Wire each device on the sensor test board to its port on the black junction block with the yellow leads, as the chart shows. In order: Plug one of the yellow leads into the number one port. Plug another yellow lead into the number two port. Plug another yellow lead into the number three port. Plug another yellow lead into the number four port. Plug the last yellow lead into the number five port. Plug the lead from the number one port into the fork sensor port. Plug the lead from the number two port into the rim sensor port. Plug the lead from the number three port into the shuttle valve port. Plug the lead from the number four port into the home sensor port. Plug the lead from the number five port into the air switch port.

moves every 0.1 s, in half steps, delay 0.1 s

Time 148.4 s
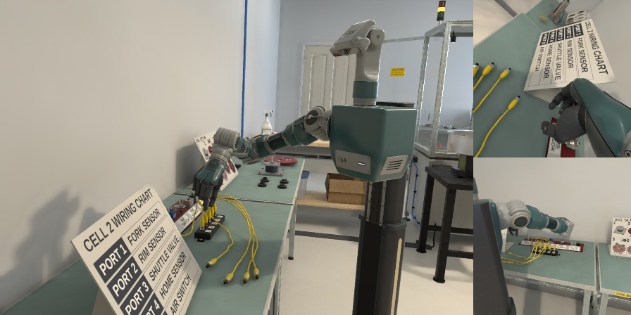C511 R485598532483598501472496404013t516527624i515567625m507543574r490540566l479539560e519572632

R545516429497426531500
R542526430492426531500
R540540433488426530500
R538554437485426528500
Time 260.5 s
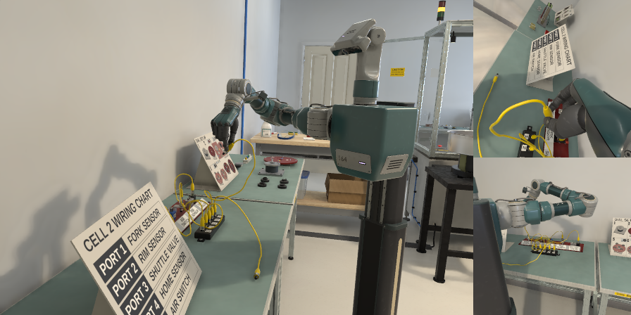C511 R496556568505600496449499414001t515536624i516559625m506545563r489542556l478541551e542533659

R412550496479564473500
R403570485476564478500
R399578480473564483500
R399582480471564486500
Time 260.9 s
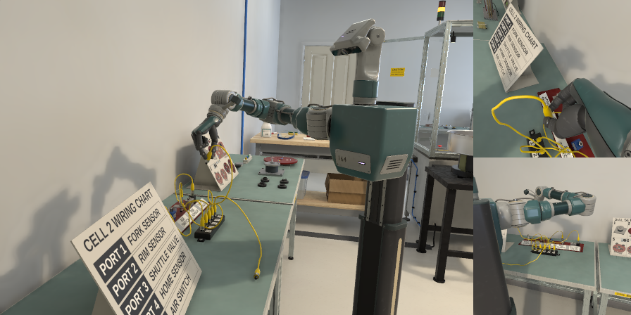C511 R478567566517595475416501447001t515536624i516559625m506545563r490543556l478541551e541533658

R400582482470564491500
R402582483470564495500
R408582481468562498500
R416578482470558502500
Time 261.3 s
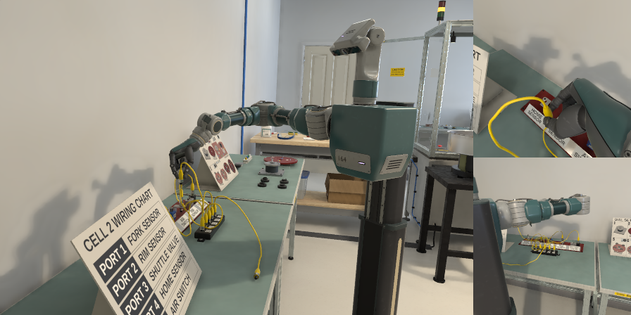C511 R455584562506586449401501490001t515536624i516559625m506545563r490543556l478541551e532535654

R428574483472554503500
R443572485475550506500
R458574488477548507500
R477566492480542509500
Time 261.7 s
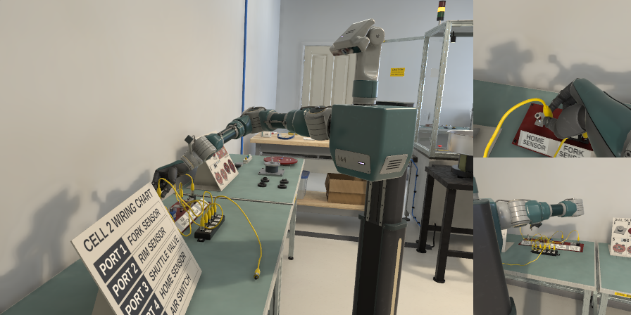C511 R440599558482574435404500527001t515536624i516559625m506545563r490543556l478541551e523540647

R494554494486532508500
R502532497491520506500
R504514498
hold
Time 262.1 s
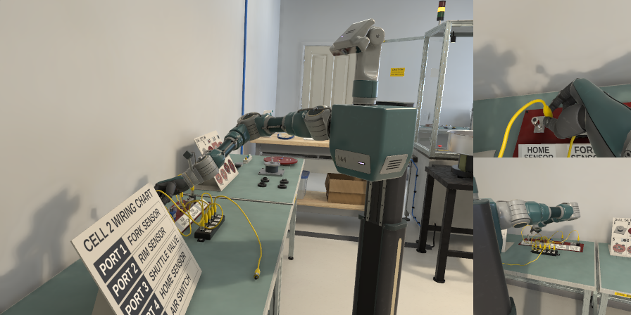C511 R437608557466566433411500546001t515536624i516559625m506545563r490543556l478541551e519547642

hold
hold
hold
hold
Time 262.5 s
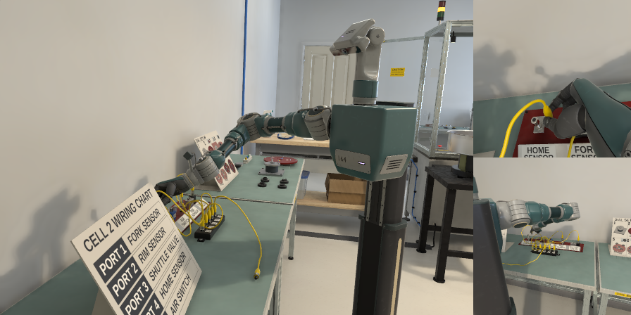C511 R437609557465566434411500546001t515536624i516559625m506545563r490543556l478541551e519547642

R504496498
hold
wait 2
R498498489501500498500
R491498477502500497500
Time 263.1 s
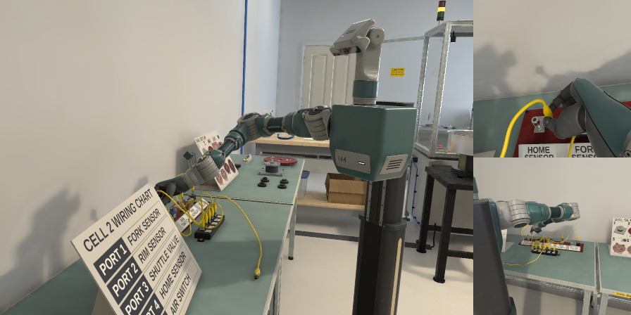C511 R437608557466566434411500546001t515536624i516559625m506545563r490543556l478541551e519547642

R484498466503502495500
R480500461505502496500
R483502463504500498500
R488506471
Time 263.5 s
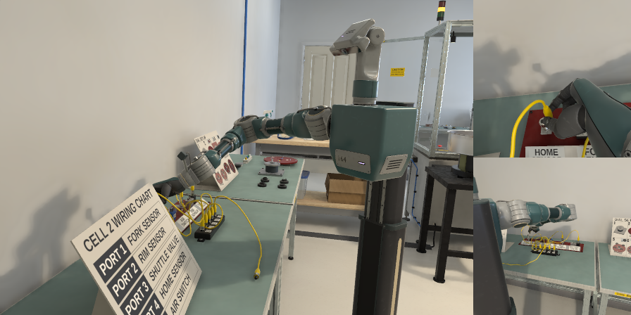C511 R434609551467569435411501546001t515536624i516559625m506545563r490543556l478541551e515550637

R492508483
R496510491
R500510496
R504510498
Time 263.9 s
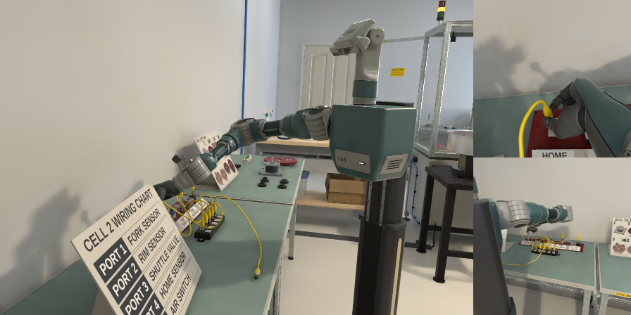C511 R431611547468569436411501546001t515536624i516559625m506545563r490543556l478541551e512552633

R503508499
R503508499
R503506499
R503506499
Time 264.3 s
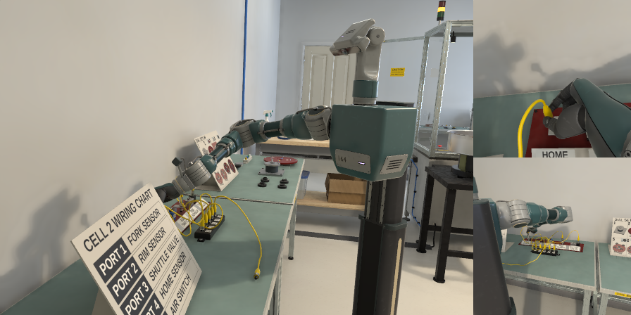C511 R431613547467569436411501546001t516536624i516559625m506545563r490543556l478541551e512553632

R503506499
R503504499501500498500
R503504499
hold
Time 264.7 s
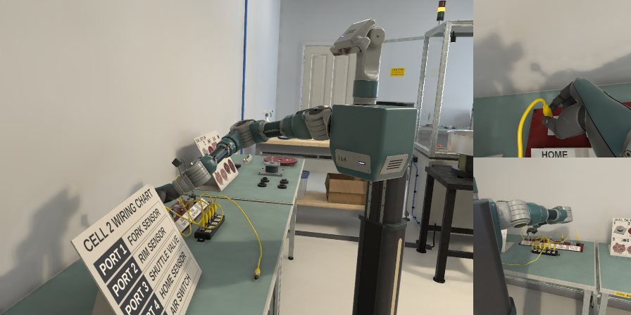C511 R431613547468569436411501546001t517536624i516559625m506545563r490543556l478541551e512553632

Rt504535481
hold
R506506499
R507510497
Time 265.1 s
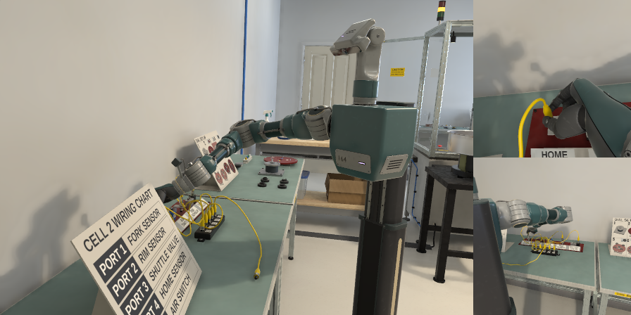C511 R431613547468570436411502546000t517536624i516559625m506545563r490543556l478541551e512553632

R507516497
R507518497
R507520497
R507524497t502534482
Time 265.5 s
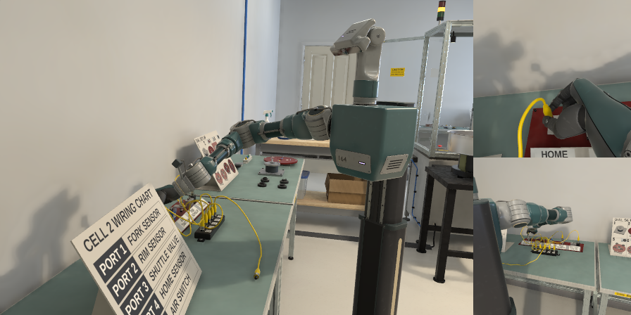C511 R431614547467569436411501546000t517537624i516559625m506545563r490543556l478541551e512554632

R508526495
R509530496
Rt503535482
R507520497
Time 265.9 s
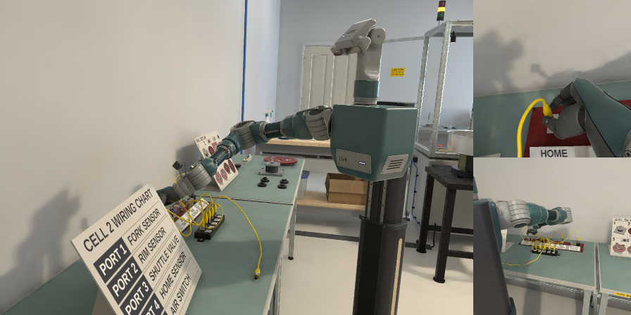C511 R431615547467569436411501546000t517537624i516559625m506545563r490543556l478541551e512555632

R505512496
R504504498
hold
hold
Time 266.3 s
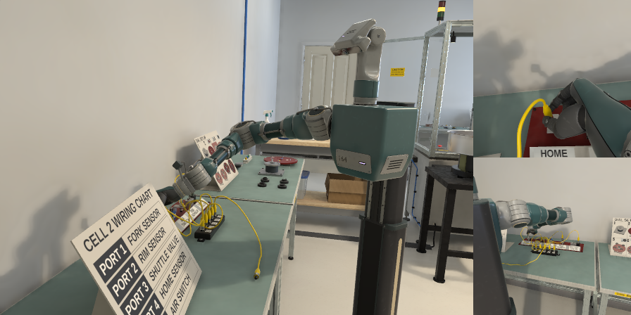C511 R431615547467569436411501546001t517536624i516559625m506545563r490543556l478541551e512555632

hold
R505502496t501519492i503481492
R505500496t501500500i500499500
Rt500499500i500501500
R506500499t500499500i500501500
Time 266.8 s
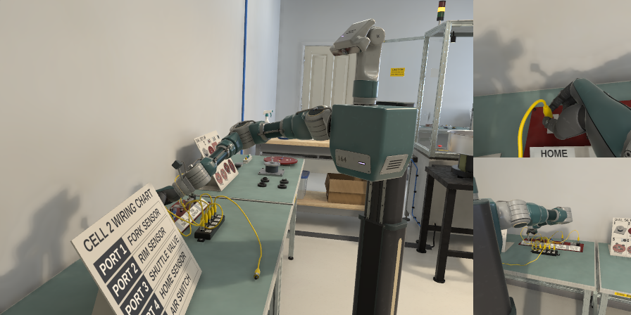C511 R431615547468570436411501546003t516535624i516560625m506545563r490543556l478541551e512555632

Rt500499500i500501500
R506498499t500498500i500502500
R511486509t500493500i500506500m500500502r500498503l500499501
R517470522t499494500i499506499m500499507r500497504l501498505
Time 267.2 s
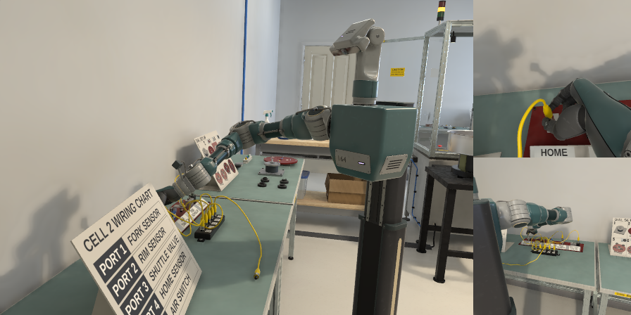C511 R432615547468570436411502546006t516533624i516563626m506545563r490543556l478541551e512554632

R521448537502500501500m500500505r500498507l500499504
R527430543503498499500i499500500m500500503l500499503
R531404541508492498500m500499504r500500504l500500502
R532384532515484495500
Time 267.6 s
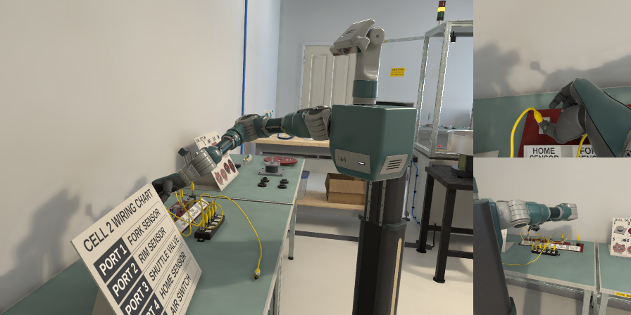C511 R436603555469571437411501546014t516528624i515568625m507544568r490540563l478540556e517548639

R538386510524466492500m500499504r500500502l501500502
R547402490533448490500r500500502
R553442469535432494500i500499500m500501502l500500502
R557480458534424498500l500500502
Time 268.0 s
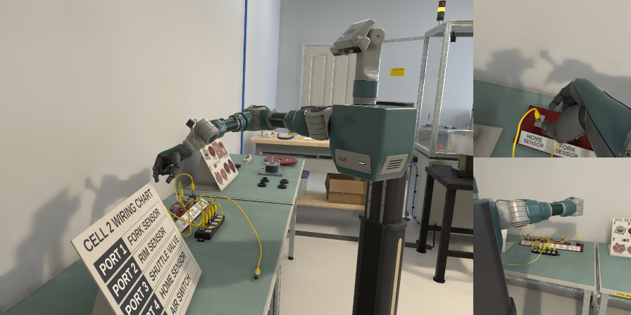C511 R445582557489584446402500520012t516527624i515567625m507543573r490540566l479539558e523539646

R559502452532420502500
R563504450532420506500
R567504448531422510500
R569502447531422515500
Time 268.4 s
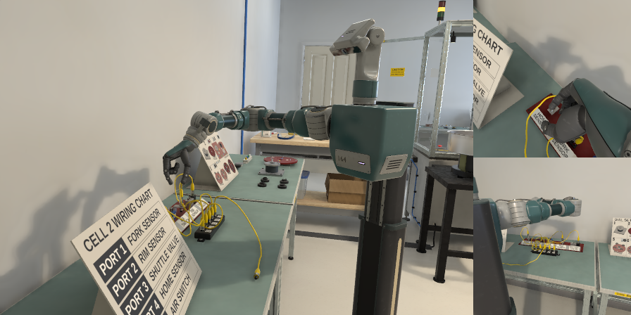C511 R457583549510593465405500470013t516527624i515567625m507543574r490540566l478539560e520540644

R575500446528420520500e474504474
R577498447524420522500e476500475
R578498448521422527500e477502473
R577502450517422530500e478504474
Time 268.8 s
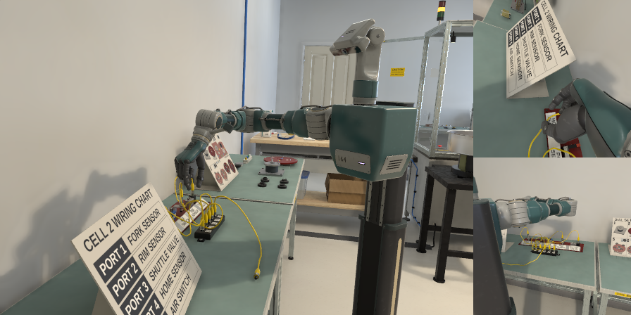C511 R473583538507600495442500419013t516527624i515567625m507544574r490540566l478539560e514541638

R579508451511422531500
R579514451508422531500
R581528452503424533500
R579542453498424532500
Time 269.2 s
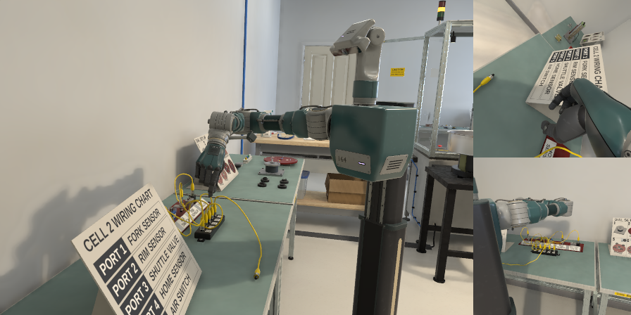C511 R487585529488599502488500401013t516527624i515567625m507544574r490540566l478539560e510542633

R578560455494422532500
R577572457488422530500
R579580458483422530500
R575582460480424528500
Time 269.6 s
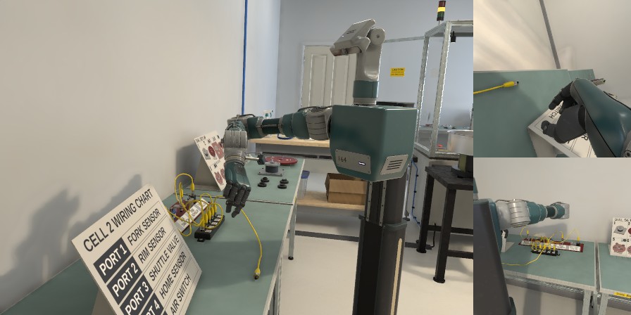C511 R504599518467592481549500413013t516527624i515567625m507544574r490540566l478539560e508548628

R572582461476424523500e494538475
R564582463474426519500
R550582470473432516500
R538582477475438513500e511570476
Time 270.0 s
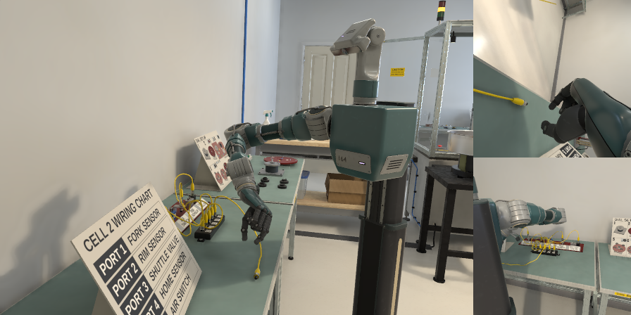C511 R518616508472581449587499452013t516527624i515567625m507544574r490540566l478539560e506557623

R523572486479448510500
R513562494484462506500
R503540499489476502500
R503518499
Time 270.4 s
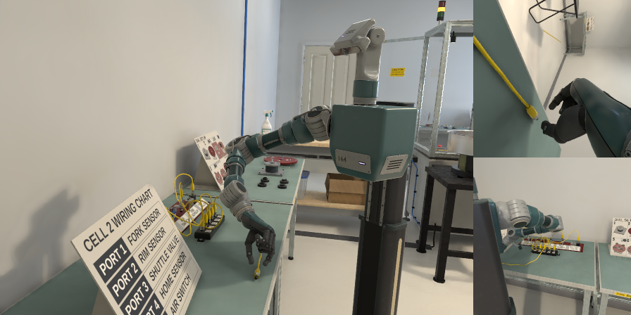C511 R523630505488572432599500483013t516527624i515567625m507544574r490540566l478539560e508569618

hold
hold
hold
R502500501
R502502501
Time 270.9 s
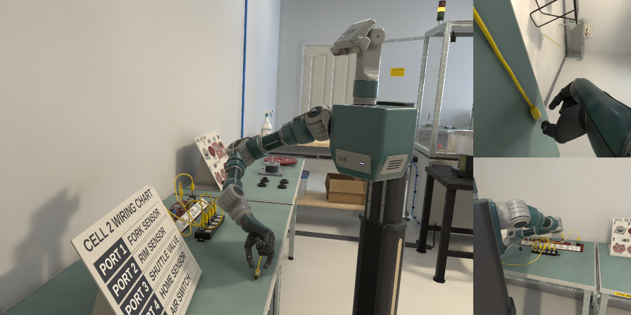C511 R523631505490571430599499485013t516527624i515567625m507544574r490540566l478539560e509571617

R502504501
R500506500499498502500
R500508500
R502510501
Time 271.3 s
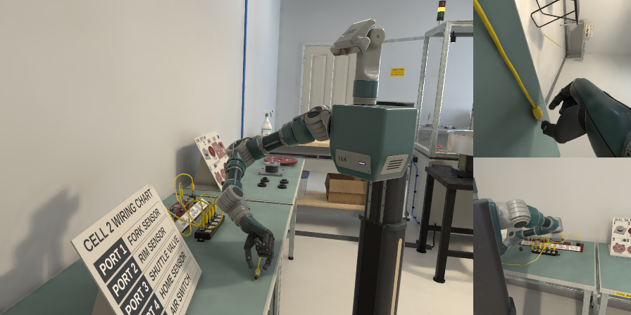C511 R523632506490571430599500486013t516527624i515567625m507544574r490540566l478539560e509572617

R502510501
R502510501
R503510499
R503510499
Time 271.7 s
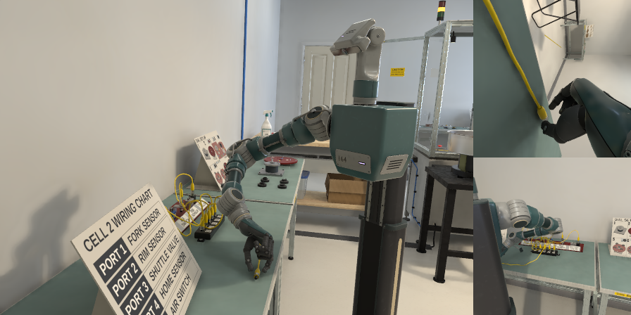C511 R523634506490571430599500486013t516527624i515567625m507544574r490540566l478539560e510573617

R503510499
R503510499
R503508499
R503508499
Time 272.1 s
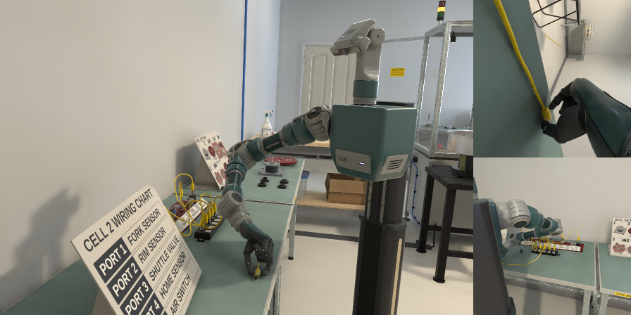C511 R523637506490571430599500486013t516527624i515567625m507544574r490540566l478539560e510574617

R503508499
R503498499
hold
Rt500500501
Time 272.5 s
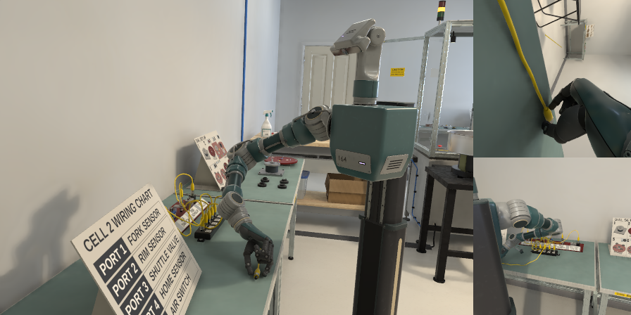C511 R523637506490571430599500486013t515527624i515567625m507544574r490540566l478539560e510574617

R503500499
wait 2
Rt500503500i500499500
Rt500507500i500495500
Ri501495500
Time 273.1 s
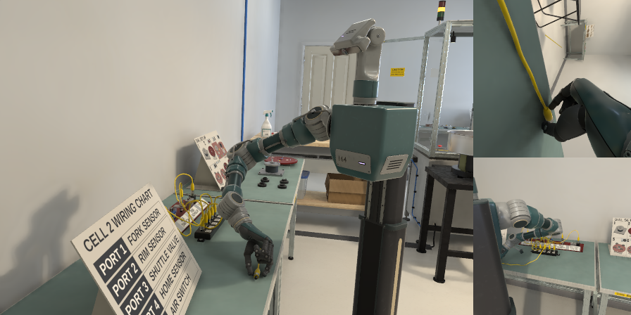C511 R523637506490571430599500486011t514528625i515566625m507544574r490540566l478539560e510574617

R503498499t501507500i501494500
Rt501507499i501495500
Rt500502499
Rt501511496i501489496m500500499r500500499l501500499
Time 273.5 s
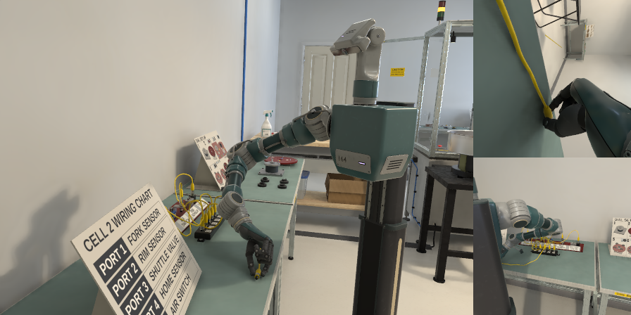C511 R523637506490571430599500486003t515535625i516561626m507544574r490540566l478539560e510574617

Rt503525489i504475489m500500497r500500497l501500498
Rt505538480i507465480l501500497
Ri507465480m500500497r500500497
Rm500500497r500500497l501500498
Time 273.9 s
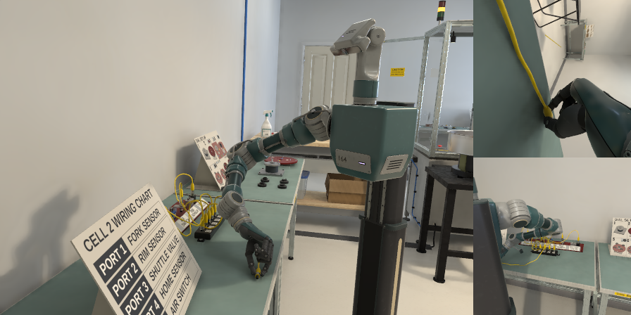C511 R523637506490571430599500486000t514537624i517559625m507544571r490540564l479539557e510574617

Rt507536481m500500497r500500497l501500498
Rm500500497r500500497l500500498
Rt508536481m500500497r500500497l500500498
hold
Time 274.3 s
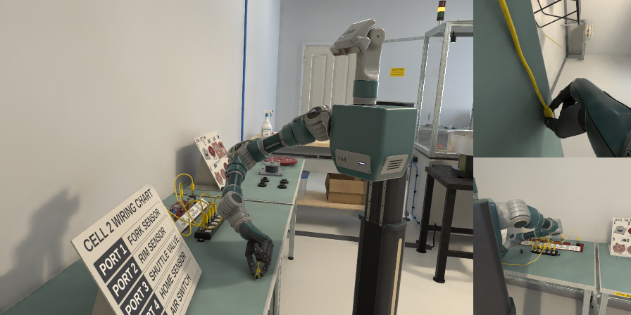C511 R523637506490571430599500486000t513537624i516559625m507544568r490540560l479540555e510574617

Rm500500497r500501497l500501498
hold
R503496499
R503492499m500501498r500501499l500501499
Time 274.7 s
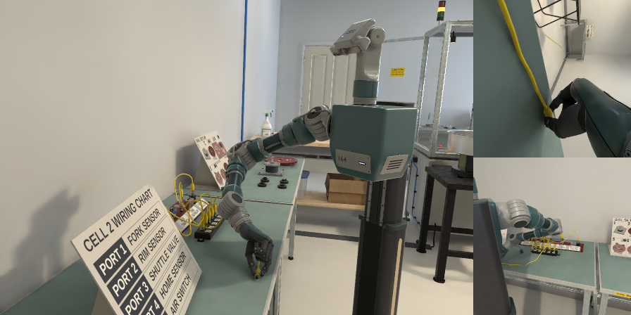C511 R523637506490571430599500486000t513537624i516559625m507544565r490541557l478540552e510574617

R502484501
R502478504
R503472507r500501499l500501499
R504468509
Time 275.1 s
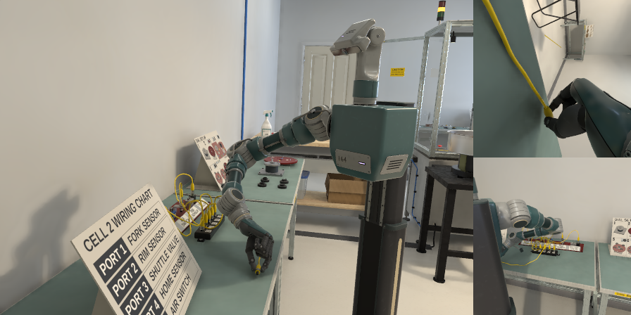C511 R523634507490571430599500486000t513537624i516559625m507545563r490541557l478541552e510573618

R505474508
hold
hold
hold
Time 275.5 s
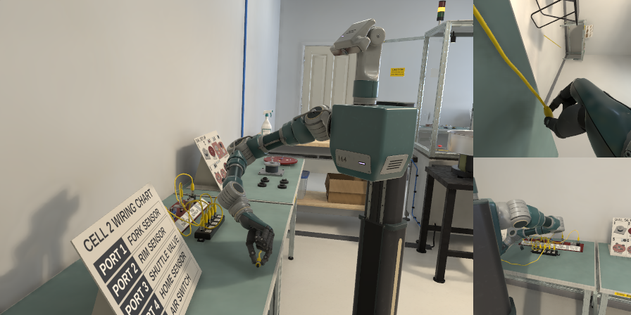C511 R523630508490571430599500486000t513537624i516559625m507545563r490542556l478542551e510570620

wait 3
R503502499
hold
R503500499
hold
Rt509536481r499501500
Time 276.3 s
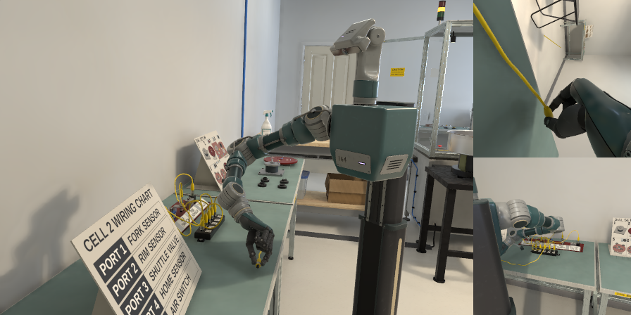C511 R523630508490571430599500486000t513537624i516559625m507545563r490542556l478542551e510571620

R503498499
R502488501504508500500
R500472504508518498500
R496444517515534495500
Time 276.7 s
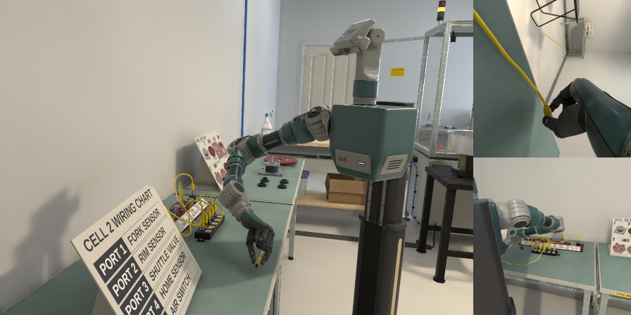C511 R523629508488572432598500482001t517536624i516559625m507545563r490543556l478542551e510570620

R492418531521550492500
R493398545525556490500t503537480
R490388557525556487500
R487384565521554485500
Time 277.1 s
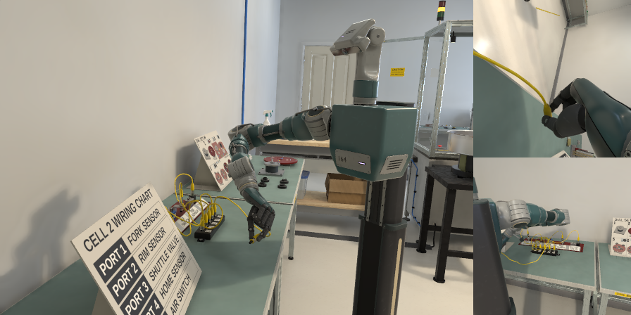C511 R520611516471582451587500450001t518536624i516559625m507545563r489543556l478542551e510558628

R488386571517554485500
R488388575516554482500
R486394579516556479500t502536481
R481410585515560476500
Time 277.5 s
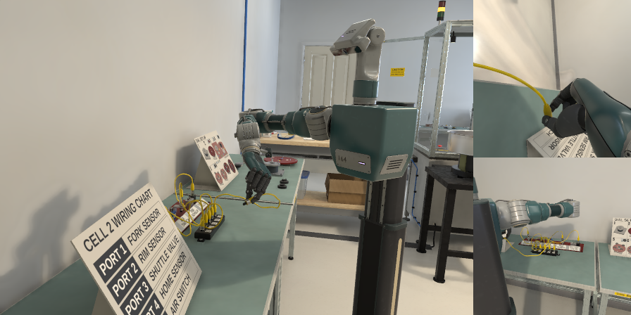C511 R516587533466591475560500420001t518536624i516559625m507545563r489543556l478542551e519543642

R478430595514564474500
R475454603510568469500e601460562
R474476604507570467500
R473492606503570469500
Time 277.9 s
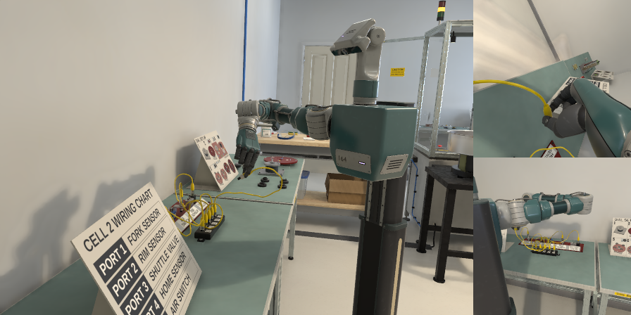C511 R511575555479598496517500401001t517536624i516559625m507545563r489543556l478542551e536532656

R473498606500570469500
R473498609496570469500
R473498609490568470500
R467498607487568473500t501536481i507465479e593482510
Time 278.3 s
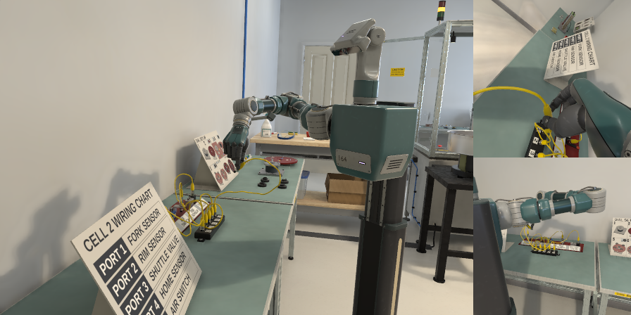C511 R506574578502600499466500406001t517536624i516559625m507545563r489543556l478542551e560525664

R457500601486568474500e572488506
R441500588482570477500e536494499
R422500574479570477500e506492499
R401500558476568482500
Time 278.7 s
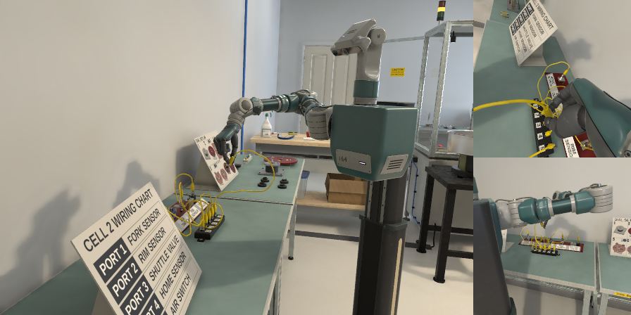C511 R496574598516597481425500434000t512537624i517559625m507545563r489543556l478542551e576522665

R382502544475568487500t509536482
R373502535473570490500t513535482
R371502532471570493500
R379518530471570498500t518535482i505467481
